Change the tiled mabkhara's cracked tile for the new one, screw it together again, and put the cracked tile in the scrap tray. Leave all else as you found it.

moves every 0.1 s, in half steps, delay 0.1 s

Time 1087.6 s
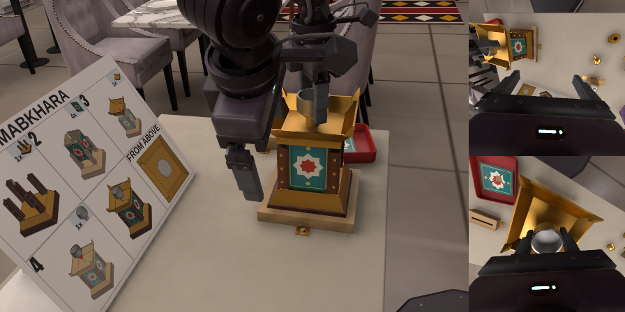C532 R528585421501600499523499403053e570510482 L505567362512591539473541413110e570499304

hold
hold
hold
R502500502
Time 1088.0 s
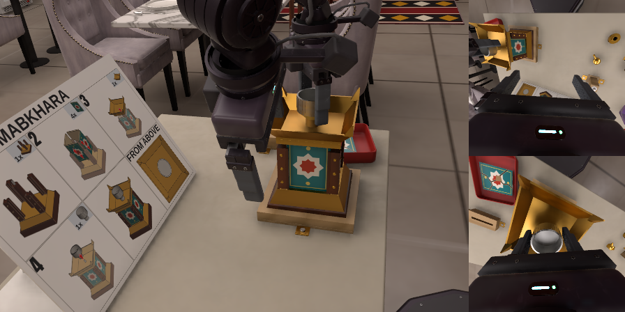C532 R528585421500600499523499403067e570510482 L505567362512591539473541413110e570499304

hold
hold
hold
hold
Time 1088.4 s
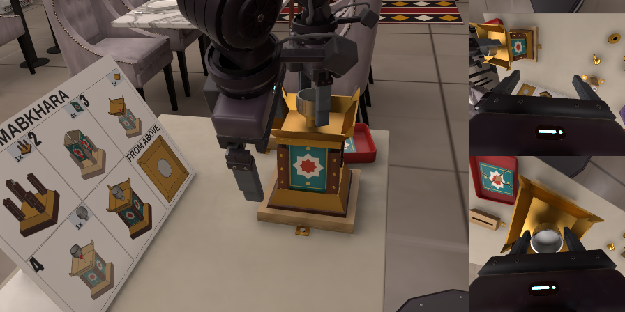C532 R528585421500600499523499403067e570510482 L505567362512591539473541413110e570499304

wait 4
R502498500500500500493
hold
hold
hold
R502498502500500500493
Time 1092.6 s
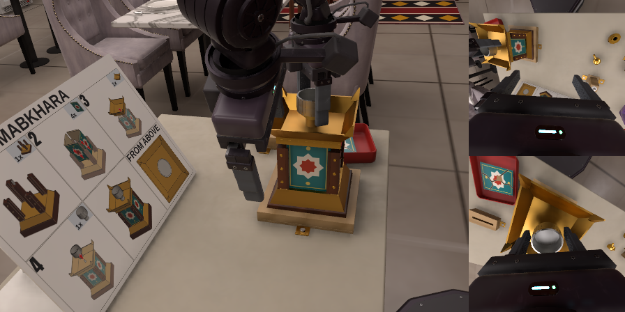C532 R528585421501600500523499403068e570510481 L505567362512591539473541413110e570499304

R504500502500462500500
R502498500498444502500
R502498500498440502500
R504498502500440500500
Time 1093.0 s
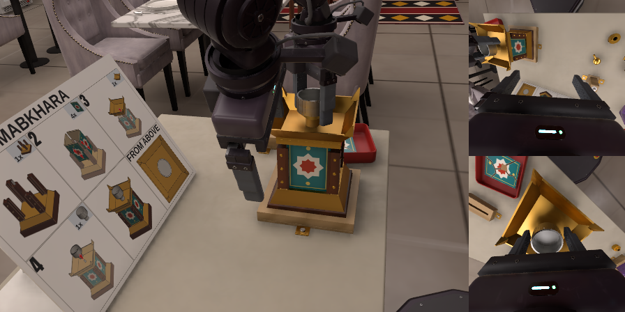C532 R528585421500600499552499414068e570509482 L505567362512591539473541413110e570499304

R504498502500440500500
R502500502500440502500
R502500502500440502500
R502498502500440500500
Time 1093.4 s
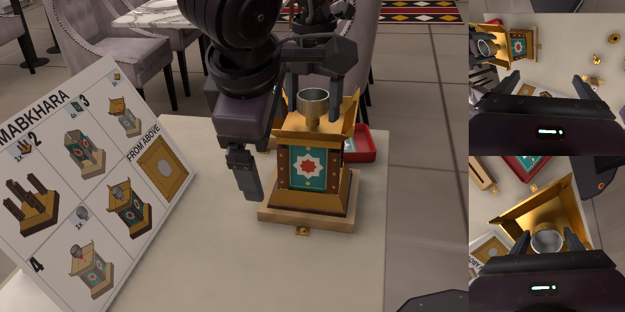C532 R528585421500600499581499442068e571507481 L505567362512591539473541413110e570499304

R504498502500440500500
R504498500498440502500
R502498500498440502500
R502498502500440500500
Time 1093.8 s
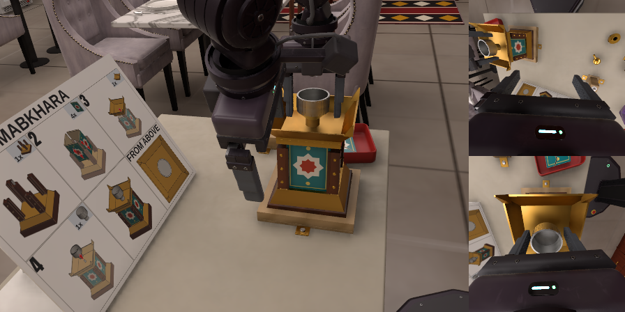C532 R528585421500600499599500485068e572505481 L505567362512591539473541413110e570499304

R504500502500440500500
R502500502500440502500
R502498502500440502500
R504498500500440500500
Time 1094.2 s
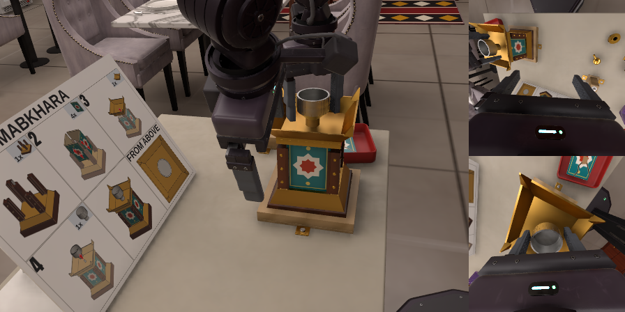C532 R528585421500600499595500530068e574503480 L505567362512591539473541413110e570499304

R504498500500440500500
R502498500498440500500
R502500502498440500500
R502500504500440502500
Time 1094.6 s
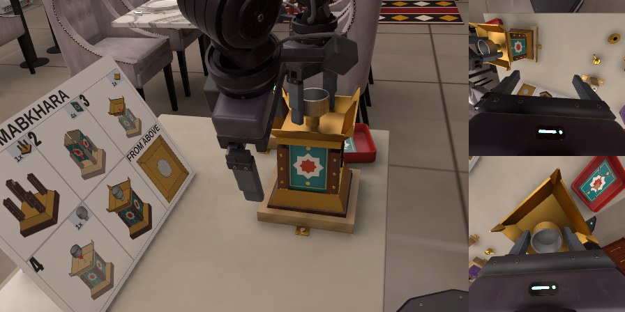C532 R528585421501600499567500574068e576500479 L505567362512591539473541413110e570499304

R502498502500440502500
R502498500500440500500
R502498502498440500500
R502498502498440502500
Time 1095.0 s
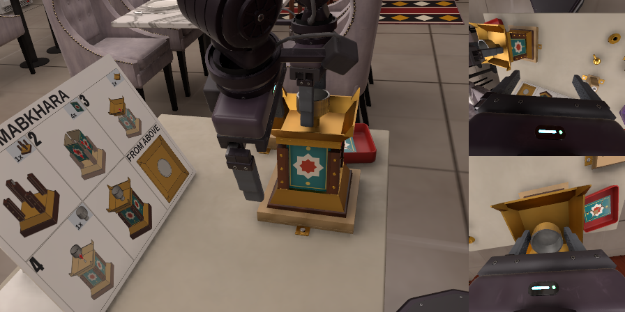C532 R528585421501600499532501595068e577498477 L505567362512591539473541413110e570499304

R502500502500440502500
R504498500500440500500
R504498500500454500500
R502498502498478500500
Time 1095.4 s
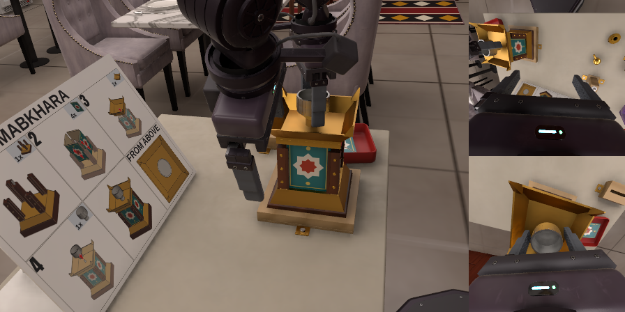C532 R528585421501600499482501598068e579494475 L505567362512591539473541413110e570499304

hold
R502500502500500500500
hold
hold
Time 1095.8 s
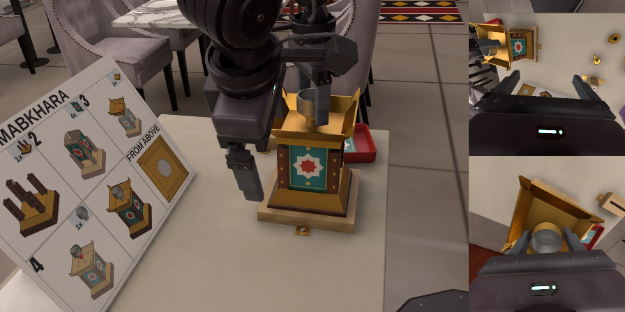C532 R528585421501600499477502597068e579494475 L505567362512591539473541413110e570499304

hold
hold
R504498502500500502493
hold
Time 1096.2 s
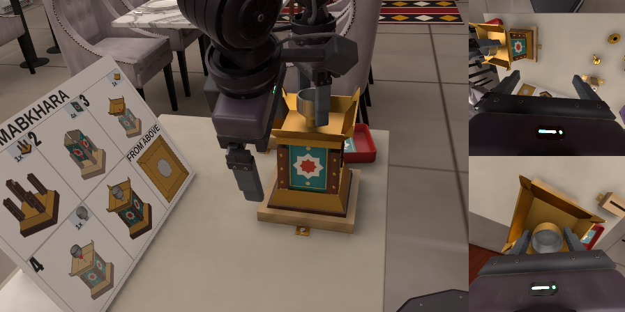C532 R528585421501600499477501597068e579494476 L505567362512591539473541413110e570499304

hold
hold
R502500502500500500493
R502500502500500500493
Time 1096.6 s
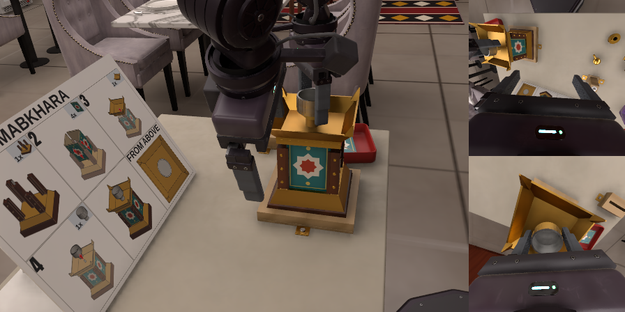C532 R528585421500600499477501597058e579494476 L505567362512591539473541413110e570499304

R502498502500500500493
R502498500500500500493
hold
R502498502500500500493
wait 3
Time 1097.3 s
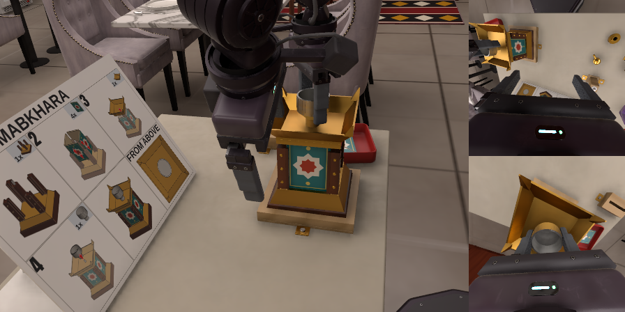C532 R528585421501600499477501597053e579494475 L505567362512591539473541413110e570499304

hold
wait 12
R504498500498508500500
R504498500498520500500
R504498500498528500500
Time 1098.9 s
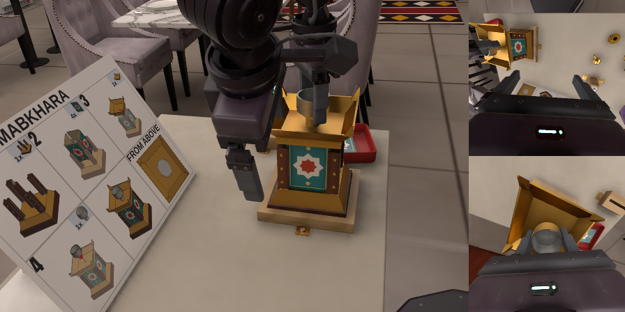C532 R528585421501600499481501598053e579494476 L505567362512591539473541413110e570499304

R504498500498530500500
R504498500500530500500
R504498502500530500500
R504498502500530500500
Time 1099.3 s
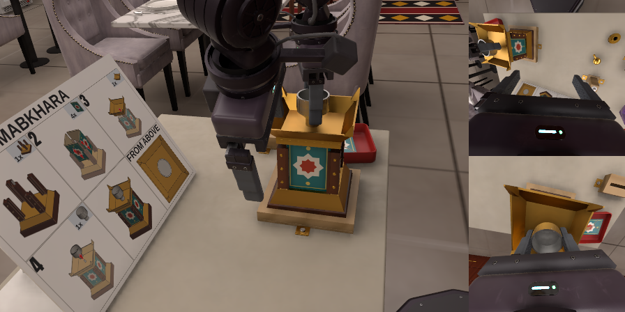C532 R528585421500600499507501600053e578496477 L505567362512591539473541413110e570499304

R504498502500530500500
R502498502500530500500
R502498502500530500500
R502498502500530500500
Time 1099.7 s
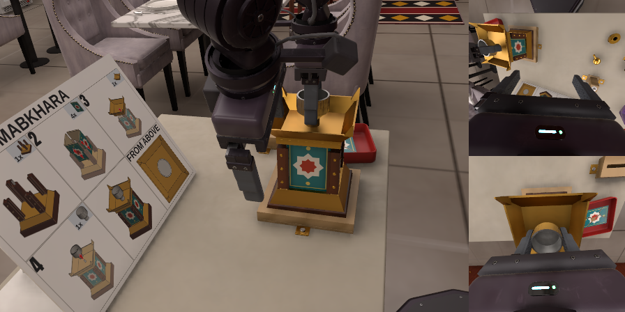C532 R528585421500600499530501595053e576498478 L505567362512591539473541413110e570499304

R502498502500530500500
R502498502500530500500
R502498502500530500500
R504498502500530498500
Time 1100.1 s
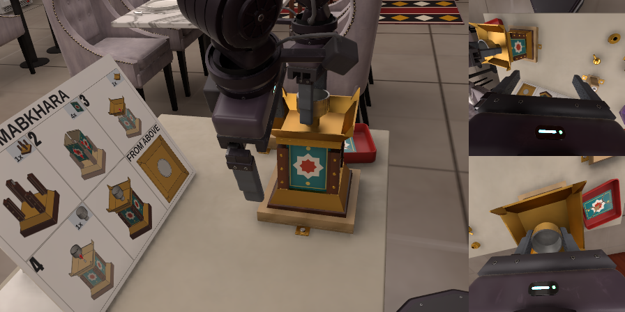C532 R528585421500600499551501586053e575500479 L505567362512591539473541413110e570499304

R504498502500530498500
R502498502500530500500
R502498502500530500500
R502498502500524500500
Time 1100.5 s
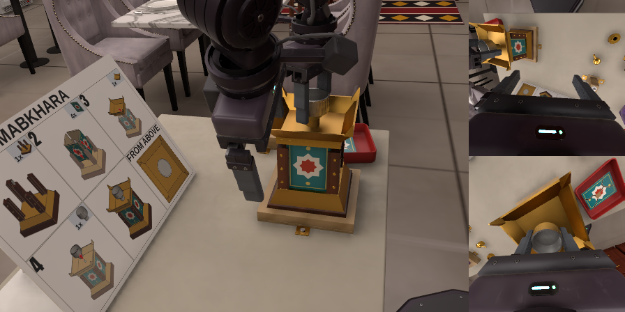C532 R528585421500600499567501574053e575501480 L505567362512591539473541413110e570499304

hold
hold
R504498502500506500500
R504498502500530500500
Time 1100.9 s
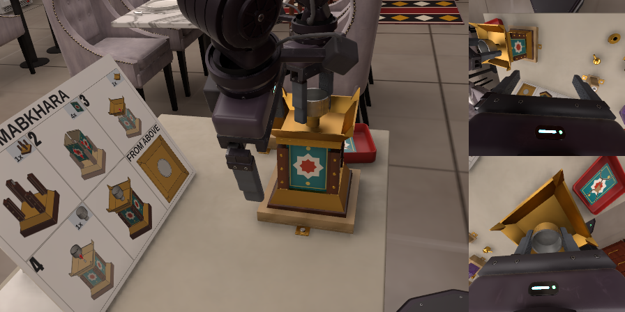C532 R528585421500600499574501567053e574502480 L505567362512591539473541413110e570499304

R504498502500558498500
R504498502500572498500
R502498502500572498500
R504498502500572498500
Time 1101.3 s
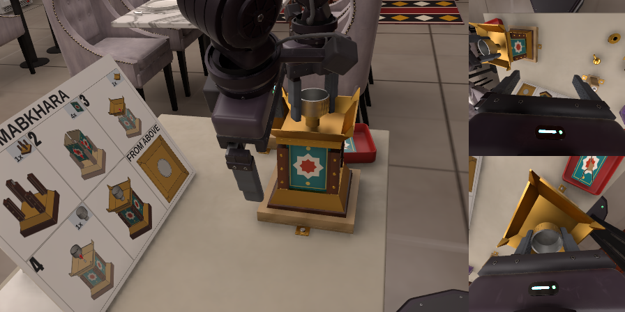C532 R528585421500600499597501524053e572506481 L505567362512591539473541413110e570499304

R504498502500572498500
R504498502500574498500
R504498502500574498500
R504498502500572498500
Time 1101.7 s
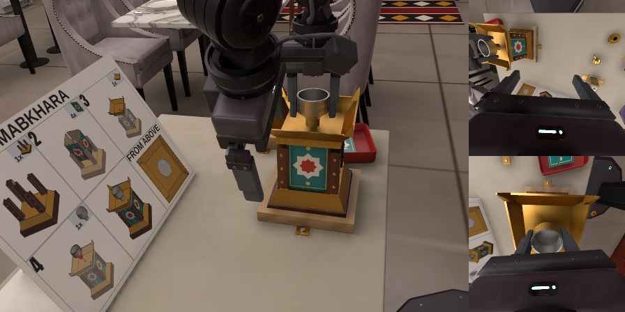C532 R528585421499600499595501469053e570510482 L505567362512591539473541413110e570499304

R504498502500572498500
R504498502500572496500
R504498502500572496500
R504498502500572498500
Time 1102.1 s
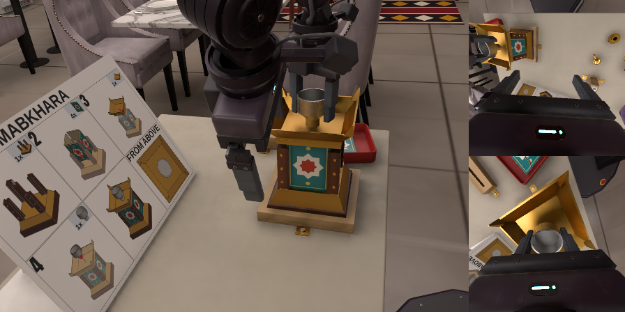C532 R528585421500600500564500423053e570510482 L505567362512591539473541413110e570499304

R504498500500574498500
R504498500498568498500
R504498500498542498500
hold
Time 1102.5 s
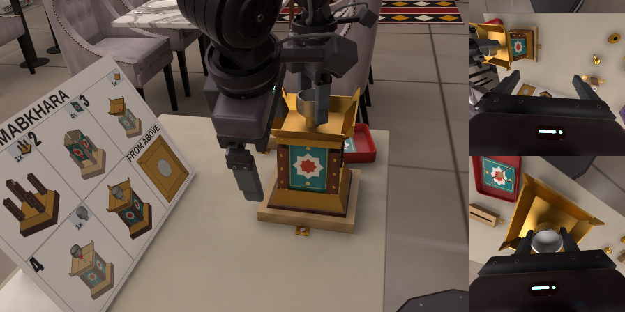C532 R528585421500600500525500403053e570510481 L505567362512591539473541413110e570499304

hold
hold
R502498502500500500515
hold
hold
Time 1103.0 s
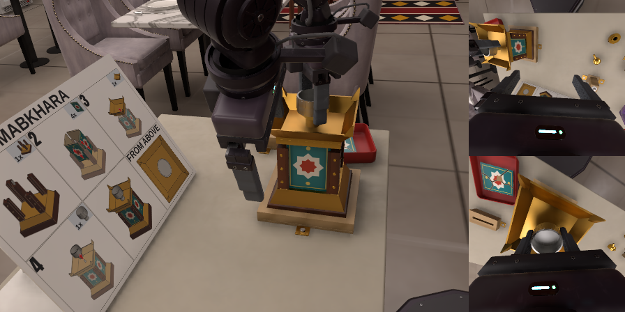C532 R528585421501600500523500403053e570510481 L505567362512591539473541413110e570499304

hold
hold
hold
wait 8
R504500500500486500500
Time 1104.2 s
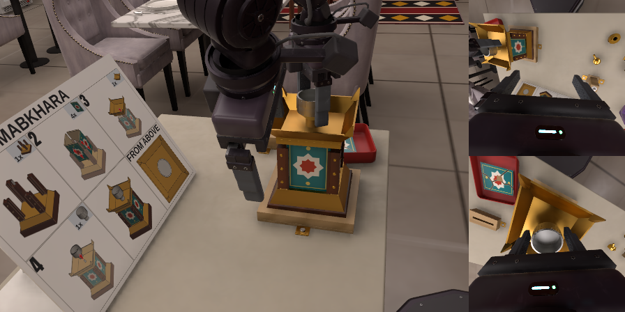C532 R528585421501600500523500403068e570510481 L505567362512591539473541413110e570499304

R504500500500462500500
R504498502500444502500
R502498502498440502500
R502498502498440500500
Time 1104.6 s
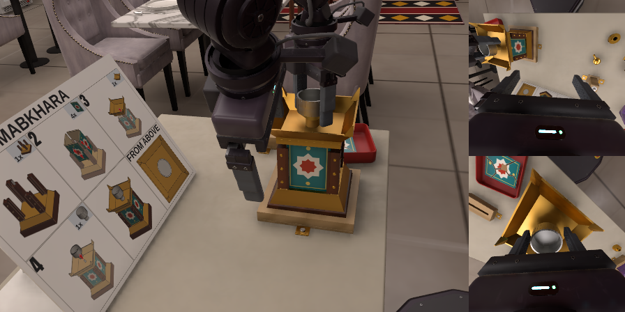C532 R528585421500600500552500414068e570508481 L505567362512591539473541413110e570499304

R502498502500440500500
R502498502500440502500
R504500502500440502500
R502500502500440500500
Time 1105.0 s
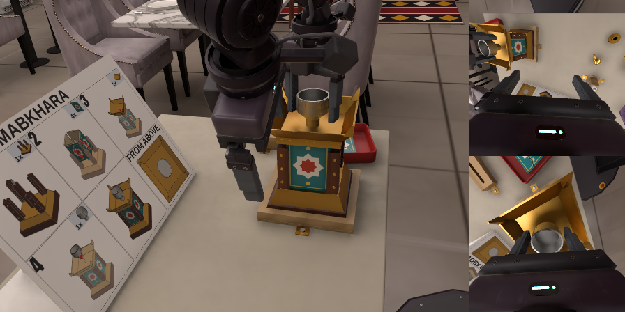C532 R528585421500600500584500446068e572506481 L505567362512591539473541413110e570499304

R502498502500440500500
R502498500498440500500
R504498500498440502500
R504498502500440502500
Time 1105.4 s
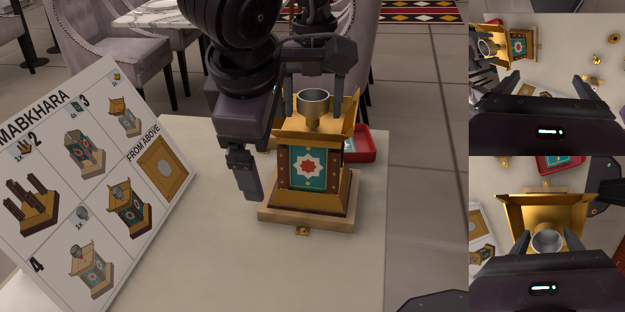C532 R528585421500600499599500484068e572505481 L505567362512591539473541413110e570499304

R502498502500440500500
R502500502500440500500
R502500502500440502500
R504498500500438502500
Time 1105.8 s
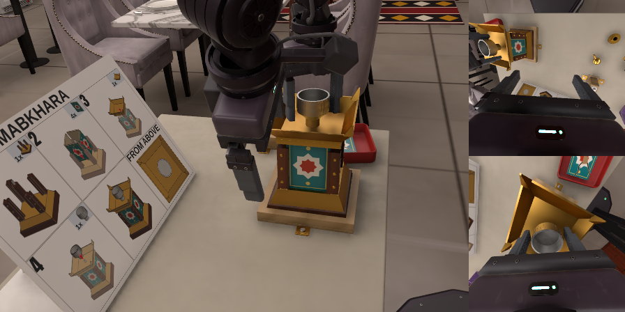C532 R528585421500600499595500530068e574503480 L505567362512591539473541413110e570499304

R502498500498440500500
R502498502498440500500
R502498502500440502500
R504500502500440502500
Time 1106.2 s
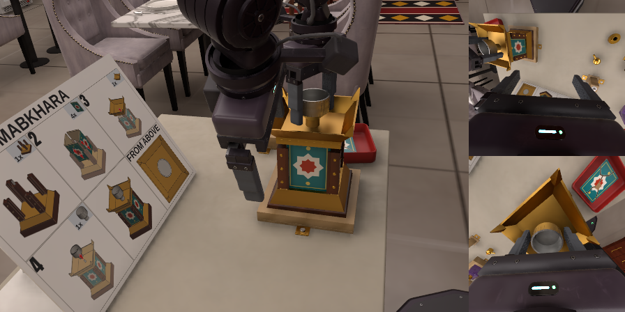C532 R528585421500600498567501574068e576500479 L505567362512591539473541413110e570499304

R504500500500440500500
R504498502500440500500
R502498502498440500500
R502498502498440502500
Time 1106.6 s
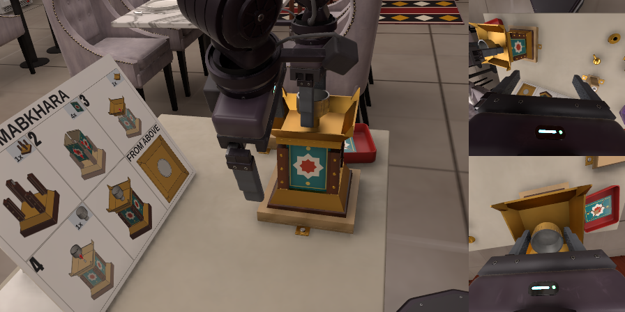C532 R528585421501600499527501596068e577497478 L505567362512591539473541413110e570499304

R502498502500440502500
R502498502500440500500
R502498500500454500500
R504498500498478500500
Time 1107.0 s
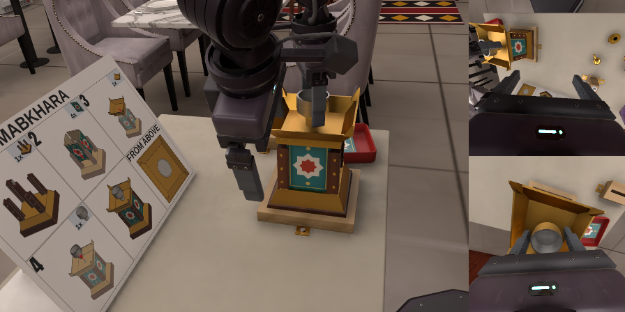C532 R528585421501600498487502599068e579495476 L505567362512591539473541413110e570499304

hold
hold
hold
hold
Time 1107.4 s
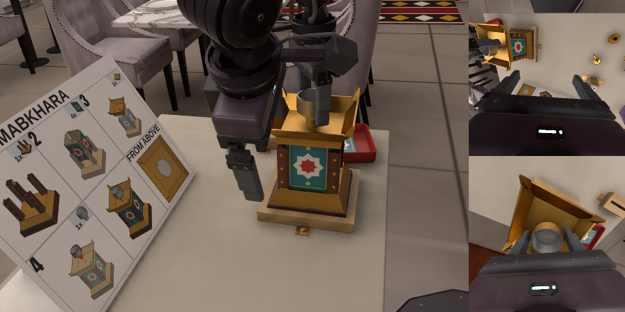C532 R528585421501600498477503597068e579494476 L505567362512591539473541413110e570499304

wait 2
R502500502500500502493
hold
R502498500500500500500
hold
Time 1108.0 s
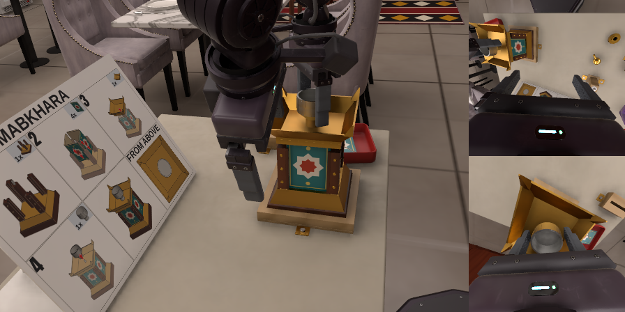C532 R528585421500600498477502597068e579494476 L505567362512591539473541413110e570499304

hold
R502500502500500500493
hold
R504498502500500500493
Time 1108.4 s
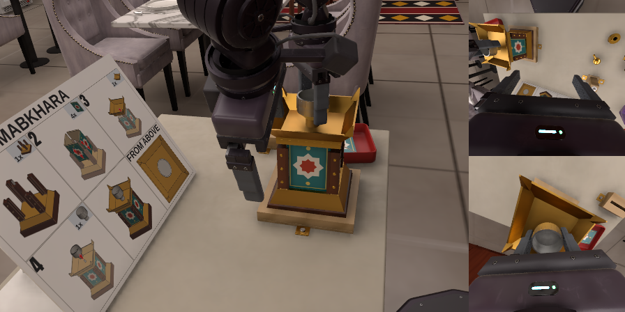C532 R528585421501600498477502597055e579494476 L505567362512591539473541413110e570499304

hold
R504498502500500500493
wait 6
R502498500
hold
hold
hold
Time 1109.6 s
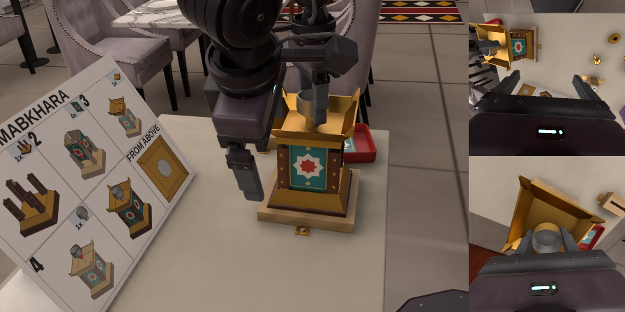C532 R528585421501600498477502597054e579494476 L505567362512591539473541413110e570499304

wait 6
R502498502
hold
hold
R502498502500518500500
R502498502500550500500
R502498502500572500500
R502498502500578500500
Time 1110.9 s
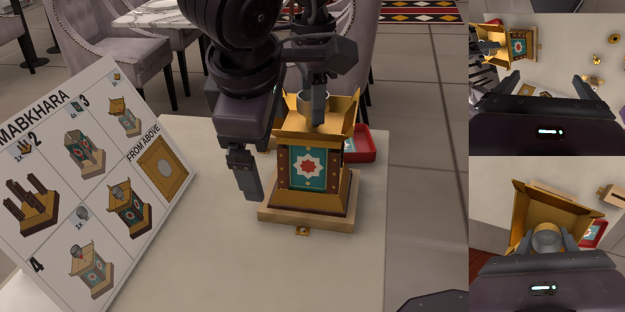C532 R528585421501600498502502600054e577497477 L505567362512591539473541413110e570499304

R502498502500578500500
R504498502500578500500
R504498502500578498500
R504498502500576498500
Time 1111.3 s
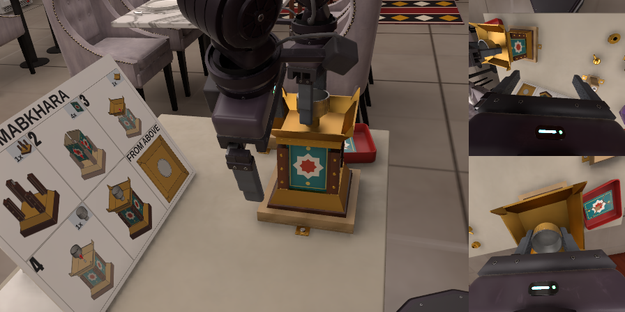C532 R528585421500600499558501581053e575501480 L505567362512591539473541413110e570499304

R504498502500576500500
R504498502500578500500
R504498502500578498500
R504498502500578498500
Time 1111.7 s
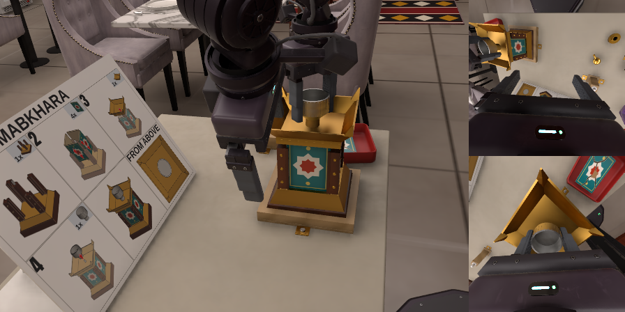C532 R528585421499600499591501542053e573505481 L505567362512591539473541413110e570499304

R504498502500578498500
R504498502500578498500
R504498502500578498500
R504498502500578498500
